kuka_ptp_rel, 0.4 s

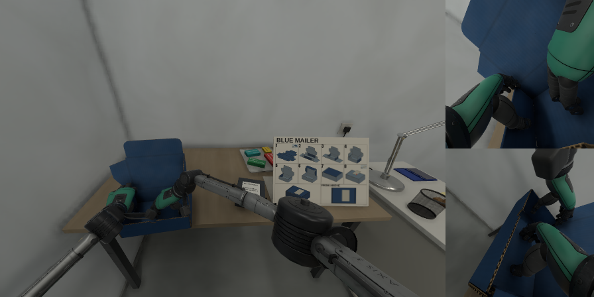R joints 75 -3 -79 48 88 -50 -56, 561 155 767, 17 1 -99, -4 100 0, 71, tips 10 8 124, 20 97 124, 4 91 125, -12 93 122, -28 94 107. L joints 19 42 -25 108 -10 -56 51, 589 298 809, 43 23 -87, -88 -11 -46, 82, tips 12 -2 125, 21 -98 126, 3 -101 124, -13 -98 122, -28 -98 106. Torso joints 215. Base. Camera 159 -12 1290, 86 -9 -50, -9 -100 1

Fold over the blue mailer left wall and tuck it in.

R: PTP_REL {A1 0.04, A2 -0.14, A3 0.03, A4 -0.24, A5 0.05, A6 -0.05, A7 -0.12}
R: GRIP(73.5)
L: PTP_REL {A1 0.08, A2 0.14, A3 -0.85, A4 -0.47, A5 -1.22, A6 0.10, A7 1.52}
L: GRIP(82.7)
L: SET_thumb({thumb_x 2.5, thumb_y 4.7, thumb_z 0.7})
L: SET_middle({middle_x 1.4, middle_y 3.2, middle_z 0.8})
